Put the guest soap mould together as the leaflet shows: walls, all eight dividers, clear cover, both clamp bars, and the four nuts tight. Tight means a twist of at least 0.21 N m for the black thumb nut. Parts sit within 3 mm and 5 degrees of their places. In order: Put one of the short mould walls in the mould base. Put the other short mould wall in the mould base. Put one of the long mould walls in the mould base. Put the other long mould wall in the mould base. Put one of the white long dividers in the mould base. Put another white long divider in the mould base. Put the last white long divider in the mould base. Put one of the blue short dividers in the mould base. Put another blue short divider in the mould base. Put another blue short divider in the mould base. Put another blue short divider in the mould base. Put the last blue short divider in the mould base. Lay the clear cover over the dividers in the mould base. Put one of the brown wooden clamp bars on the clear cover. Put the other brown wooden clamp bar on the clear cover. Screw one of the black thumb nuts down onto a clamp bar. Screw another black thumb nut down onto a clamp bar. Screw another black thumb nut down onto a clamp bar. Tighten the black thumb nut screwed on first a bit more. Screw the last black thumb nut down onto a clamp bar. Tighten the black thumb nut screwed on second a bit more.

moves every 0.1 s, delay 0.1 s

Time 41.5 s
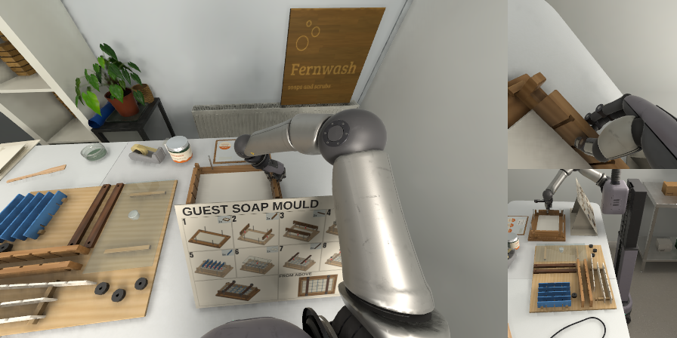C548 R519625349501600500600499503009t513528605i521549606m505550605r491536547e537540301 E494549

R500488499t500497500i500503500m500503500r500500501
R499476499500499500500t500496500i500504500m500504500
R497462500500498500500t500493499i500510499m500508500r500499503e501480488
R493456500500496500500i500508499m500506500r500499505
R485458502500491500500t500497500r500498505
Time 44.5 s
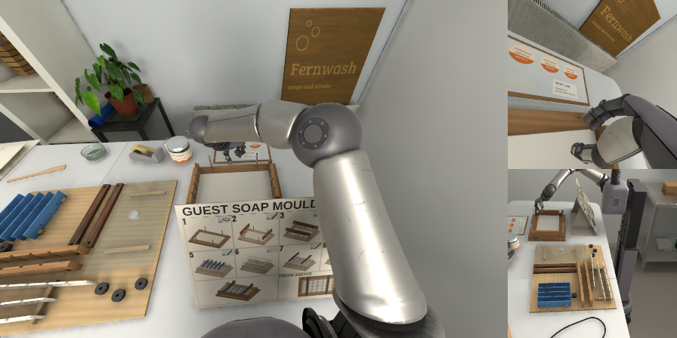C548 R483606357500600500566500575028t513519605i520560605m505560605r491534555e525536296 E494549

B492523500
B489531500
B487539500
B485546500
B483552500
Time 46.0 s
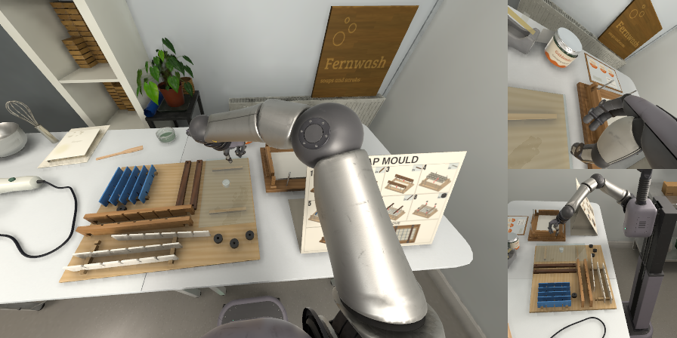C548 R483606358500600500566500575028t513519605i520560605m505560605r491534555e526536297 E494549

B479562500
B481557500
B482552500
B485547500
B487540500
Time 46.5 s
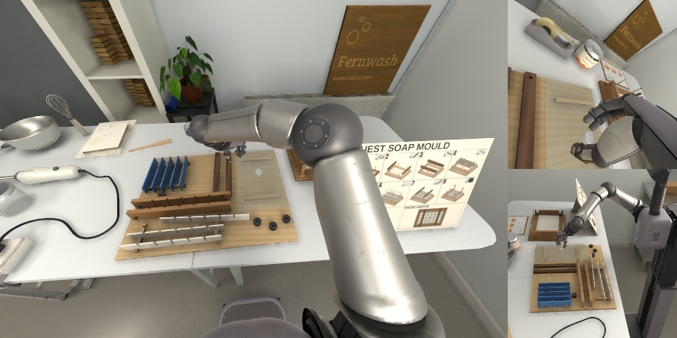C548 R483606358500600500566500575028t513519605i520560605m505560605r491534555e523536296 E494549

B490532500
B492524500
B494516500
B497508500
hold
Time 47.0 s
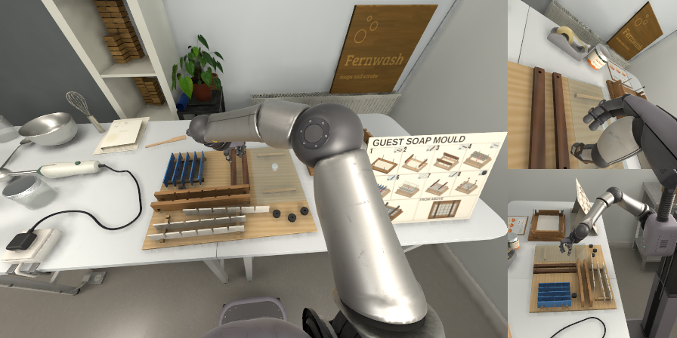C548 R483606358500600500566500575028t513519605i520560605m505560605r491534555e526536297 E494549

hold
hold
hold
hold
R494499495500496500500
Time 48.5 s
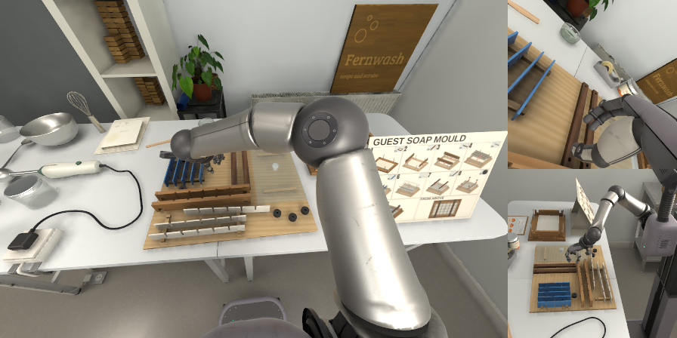C548 R465606346501600500524500597028t513519605i520560605m505560605r491534555e524532294 E494549

R472506481500478500500
R477515484500482501500
R482524487500486501500
R489529492
R495529496500496500500
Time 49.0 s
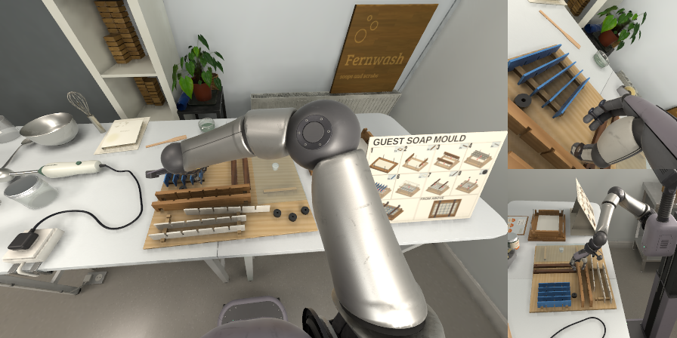C548 R454610339500600500494500600028t513519605i520560605m505560605r491534555e522534295 E494549

R498520498
R500510499
hold
hold
hold
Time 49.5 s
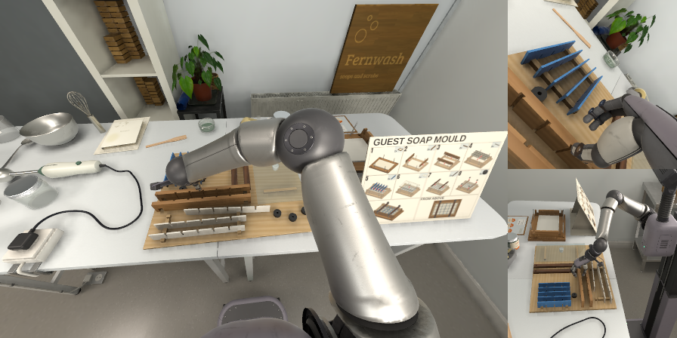C548 R453618338500600500490500600028t513519605i520560605m505560605r491534555e520537296 E494549

R499506497t500502499i499500500
R498513496500499500500t501507499i499498500m500498500
R498519495t500503500i500497500m500497500
R499519496t500503500i500499500m500498500
R500517498t500509498i500495499m500495499r500500498
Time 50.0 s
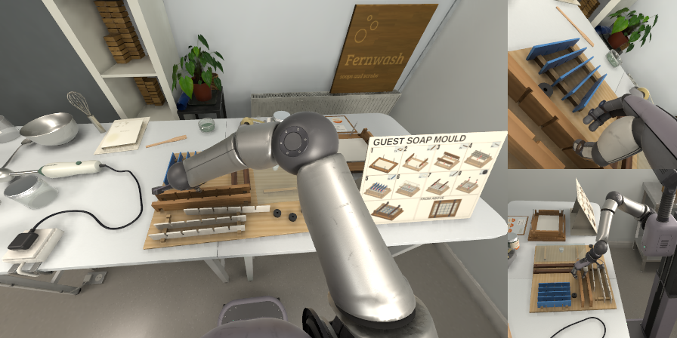C548 R453623337500600500490500599022t513523604i520558605m505558605r491534555e519539296 E494549

R500515499t500501500i500499500m500499500r500500501
R500510499t500507498i499496499m500496499r500500499
Rt500495501i500500501m500501501r500500501
hold
hold
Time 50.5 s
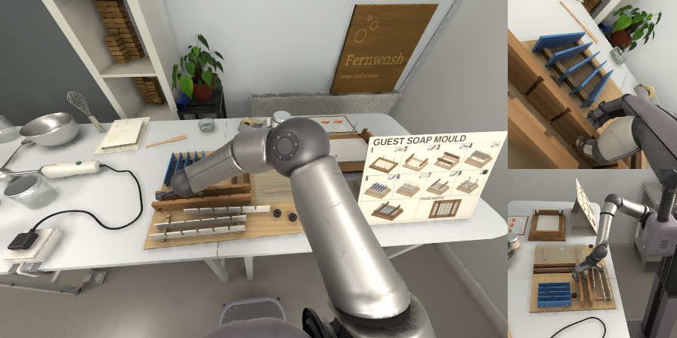C548 R453628336500600500490500599016t513527603i519555605m505555605r491534555e517541297 E494549

hold
Rt500503500i500495500m500496500
Rt500505500i500494500m500495500
Ri500494500m500495500
Rt500504501i500494500m500494500
Rt500499500i500499500m500494500
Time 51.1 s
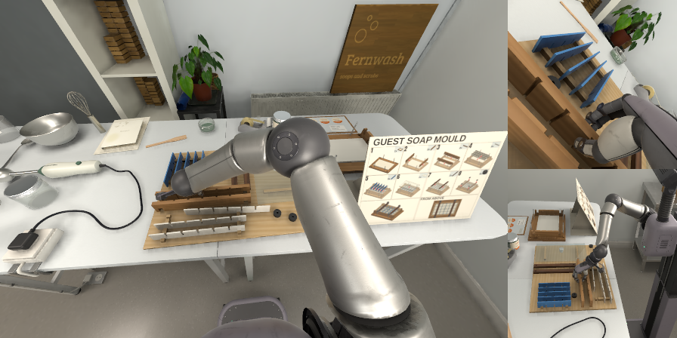C548 R453628336500600500490500599013t513526604i520551606m505552606r491534555e517541297 E494549

Rt500503499i500497499m500498499
Rt501512495i499494497m499496497r500500499
Rt502520493i498491497m499494496r500500497
R500498499t502521492i498490496m499492496
R500491499
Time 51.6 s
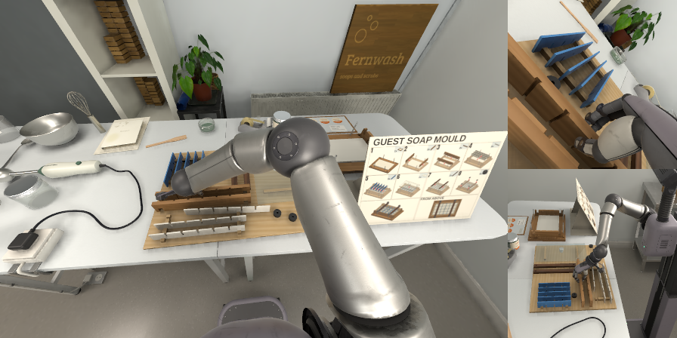C548 R453628336500600500490500599010t513527604i520549605m505550605r491534555e517541297 E494549

R500481500t502519493i498489496m500491496r500500498
R500469500r500500498
R500459499r500500498
R500453499
R499451498r500501498
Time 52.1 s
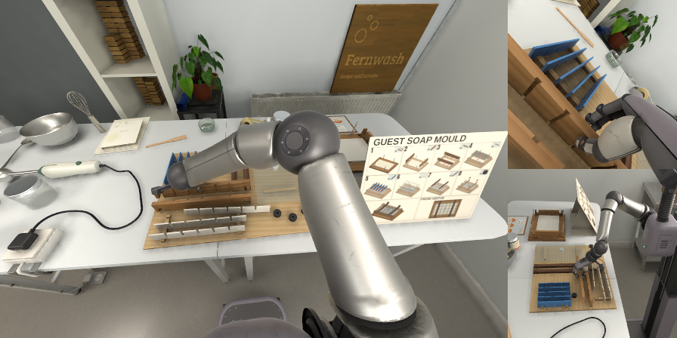C548 R453619337500600500490500599009t513528604i520549606m506550605r491534551e520537296 E494549

R499451499
R500453499e509482489
R500460499r500501498
R500470498
R500482498
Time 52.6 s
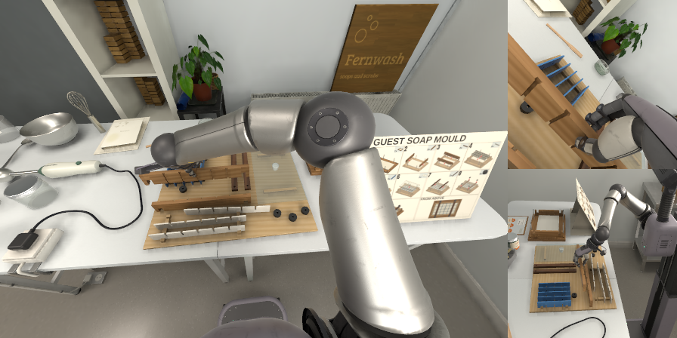C548 R453599336500600500490500599009t513528604i520549606m506550605r491535548e524529292 E494549

hold
hold
hold
R500499500
R506499506
R521499521499500499500e511499502
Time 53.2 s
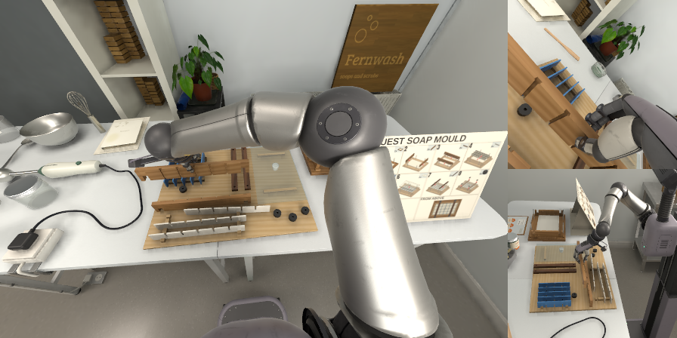C548 R453595336500600500490500599009t513528604i520549606m506550605r491536547e525528291 E494549

R545499541497500498500e523497502
R571498560e535495502
R595498571498501500500e546496502
R610497573e551498500
R613498564501502501500e550500498
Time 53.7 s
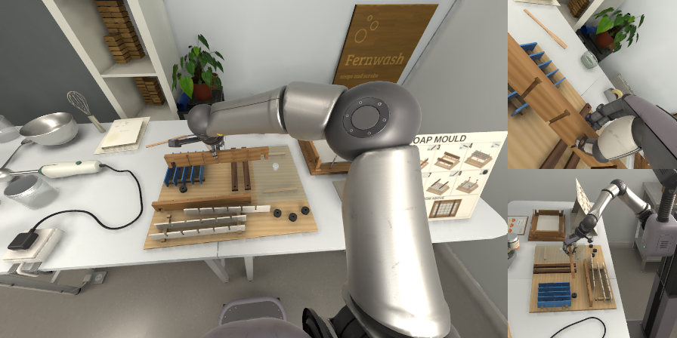C548 R473595354502600497490503599009t513528604i520549606m506550605r491536547e536527292 E494549

R602498549503502501500e543501496
R576499531e531501496
R544498516503501500500e517500496
hold
hold
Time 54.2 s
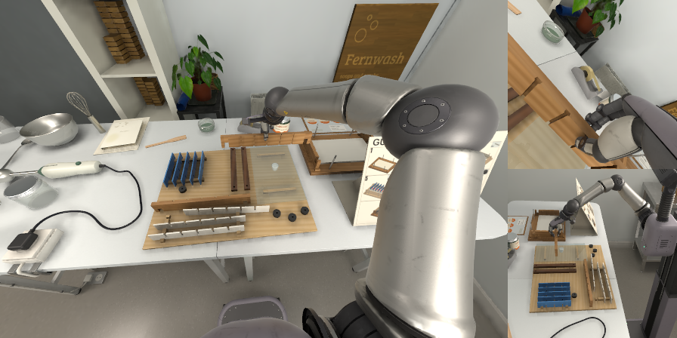C548 R511595375500600499492501600009t513528604i520549606m506550605r491536547e552528291 E494549

hold
R499499499
hold
B501497500
B504491500
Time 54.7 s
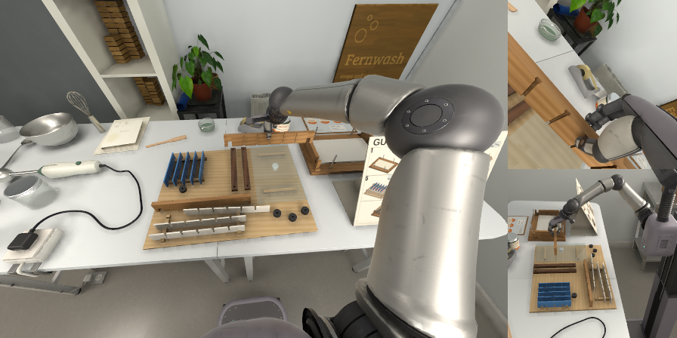C548 R513595375500600500492500600009t513528604i520549606m506550605r491536547e552527291 E494549

B507481500
B511471500
B515461500
B518453500
B521447500
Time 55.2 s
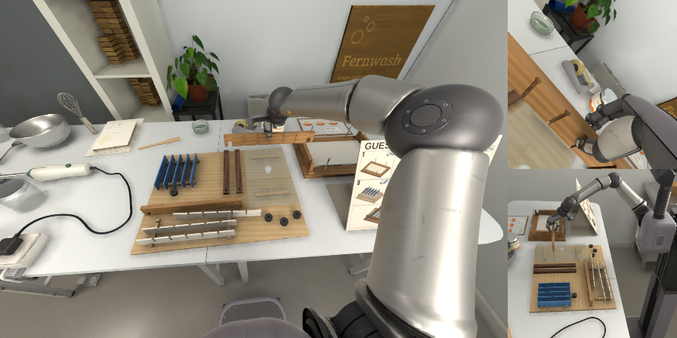C548 R513595376501600500492500600009t513528604i520549606m506550605r491536547e553528291 E494549

B523441500
Rt503519493 B524437500
B525434501
B526433501
B526433500
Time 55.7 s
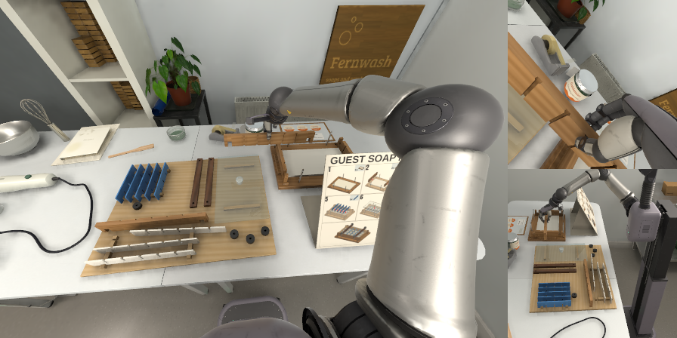C548 R513595375500600500492500600009t513528604i520549606m506550605r491536547e553528291 E494549

B525434500
B524437500
B523442500
B520449500
B517456500
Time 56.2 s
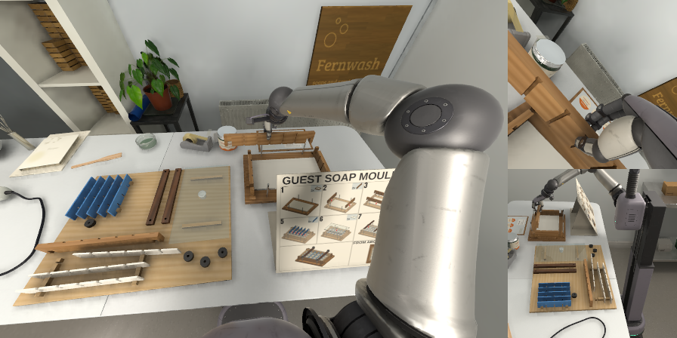C548 R513595375500600500492500600009t513528604i520549606m506549605r491536547e552527291 E494549

B513464500
B510473500
B507483500
hold
R497498498
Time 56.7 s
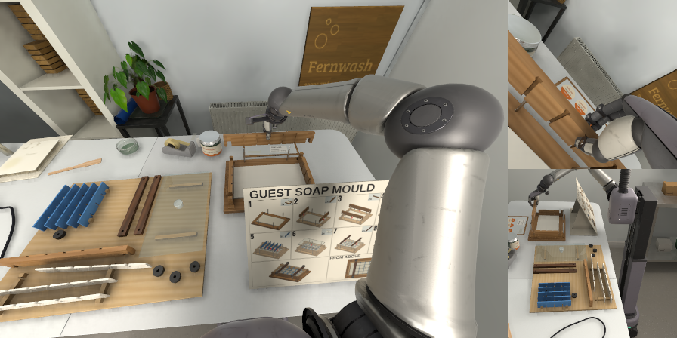C548 R512595375500600500492500600009t513528604i520549606m506549605r491536547e551527290 E494549

hold
hold
hold
hold
hold
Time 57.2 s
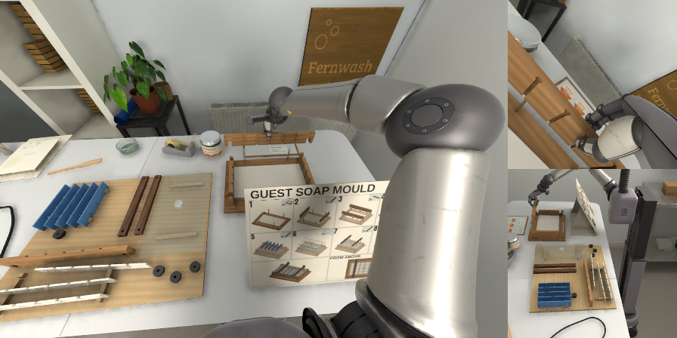C548 R513595375500600500492500600009t513528604i520549606m506549605r491536547e553527291 E494549

hold
hold
hold
hold
R496502496
R494507493
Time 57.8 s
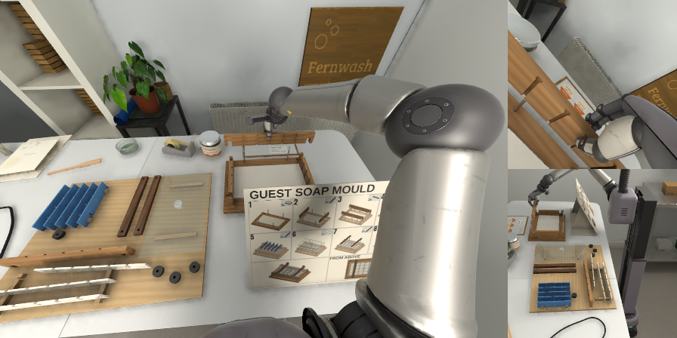C548 R513595375500600500492500600009t513528604i520549606m506549605r491536547e553527291 E494549

R493517493
R496524496
R498527498
R499524499
R499516499
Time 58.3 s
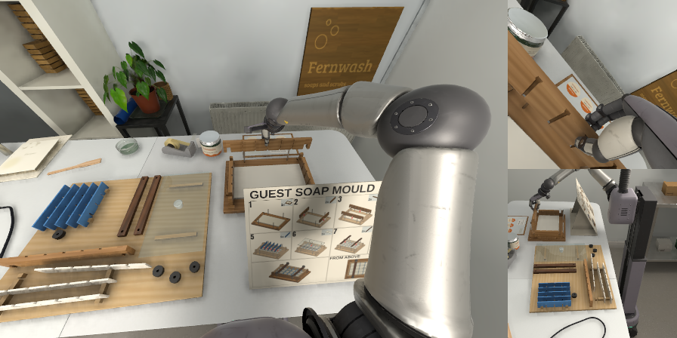C548 R511602374500600500492500600009t513528604i520549606m506549605r491536547e550528292 E494549

hold
hold
Ri499491497
hold
hold
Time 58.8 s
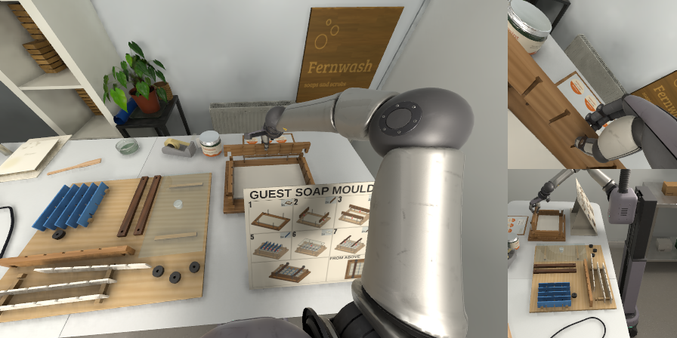C548 R511607374500600500492500600009t513528604i520549606m506549605r491536547e549529293 E494549

hold
R498498499
hold
hold
hold
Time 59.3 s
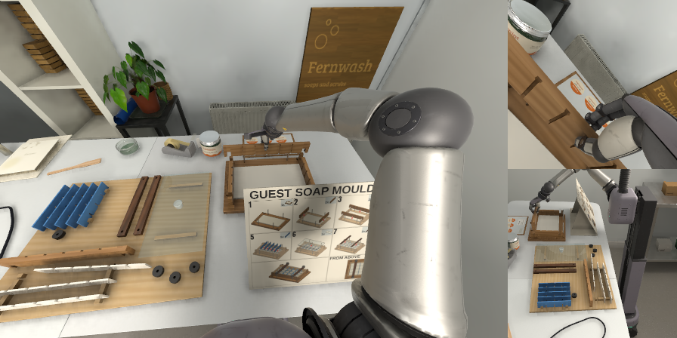C548 R511607374500600500492500600009t513528604i521549606m506550605r491536547e549529293 E494549

R498503498501501499500
R498508499502502498500
R498511499502502498500
R498511499502502498500e483499501
R499507499
R499503499
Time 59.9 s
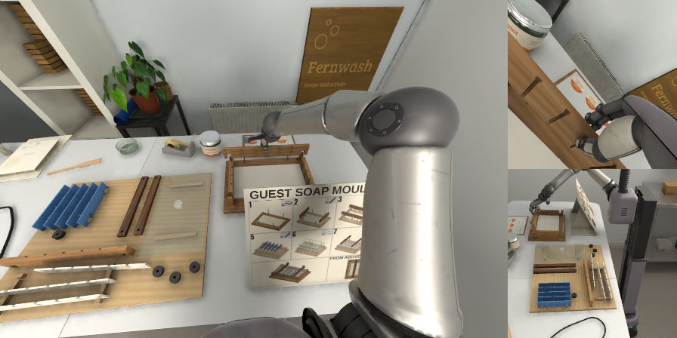C548 R511610374502600502494498600009t513528604i521549606m506550605r491536547e545529293 E494549

R499499499501500500500
Rt504519492i497490496
hold
R499499499
R499500500500500498500
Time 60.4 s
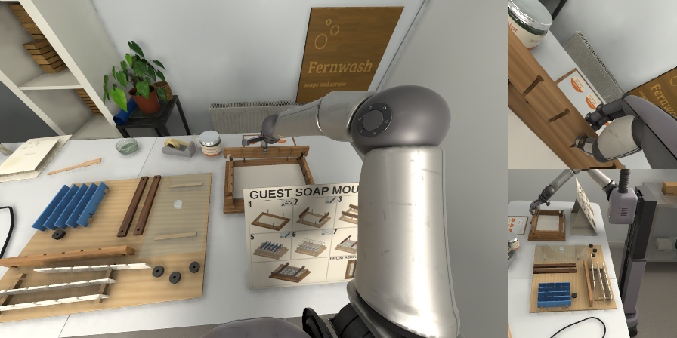C548 R511611374503600503495497600009t514528604i520550606m506550605r491536547e543529293 E494549

R498501501500500497500t501518493i499488496
R498502501
hold
R500500499
R500499498
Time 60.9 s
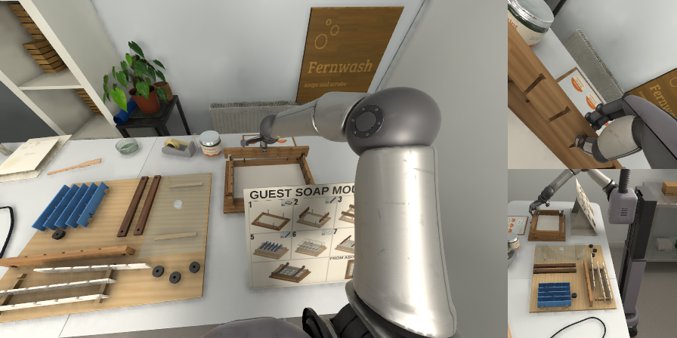C548 R511612375505600503495498600009t514528604i521550606m506550605r491536547e542530294 E494549

R500500497
hold
R499500497
R499500499
R499501499
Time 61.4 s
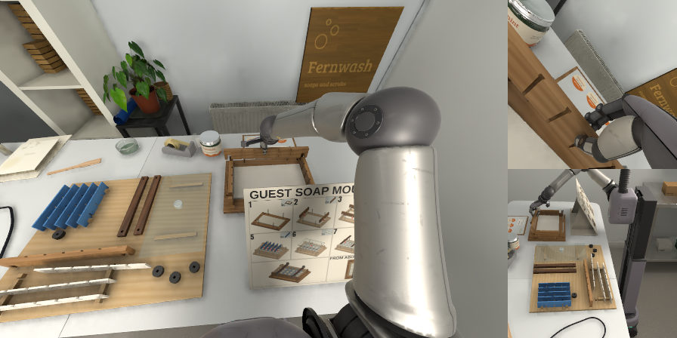C548 R511613374505600503495497600009t514528604i521549606m506550605r491536547e542529294 E494549

R500501500
hold
R500502500500500501500
R499502499
hold
